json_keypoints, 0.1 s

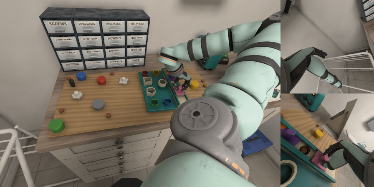R 203 -568 75, -1 -2 -100, -74 -68 3, 13, tips 13 27 104, 20 53 105, 5 52 105. L 480 202 369, 0 0 -100, -100 0 0, 81, tips 13 10 103, 18 -89 104, 3 -90 105. Base. Head -52 42. Camera 93 -66 491, 39 -58 -71, -78 -62 8
{"right": {"points": [204.5, -565.2, 195.3, 214.9, -556.9, 74.9, 190.9, -579.0, 75.8], "thumb": [13.2, 27.2, 103.6], "index": [20.1, 52.7, 104.6], "middle": [4.7, 52.3, 104.8]}, "left": {"points": [480.5, 201.7, 489.1, 430.2, 201.7, 369.1, 530.8, 201.9, 369.1], "thumb": [12.7, 10.3, 103.3], "index": [17.8, -89.0, 104.3], "middle": [3.4, -89.5, 105.2]}, "base": [0.0, 0.0, 0.000], "head": [-0.899, 0.738]}

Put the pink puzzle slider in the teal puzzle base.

{"right": {"points": [204.4, -565.9, 189.6, 210.0, -561.9, 69.4, 195.2, -575.4, 69.9], "thumb": [14.0, 39.3, 99.4], "index": [19.0, 46.9, 102.8], "middle": [4.7, 46.4, 101.6]}, "left": {"points": [480.6, 201.8, 489.0, 430.2, 201.6, 369.0, 530.8, 201.7, 369.0]}, "base": [0.1, 0.0, 0.000], "head": [-0.897, 0.737]}
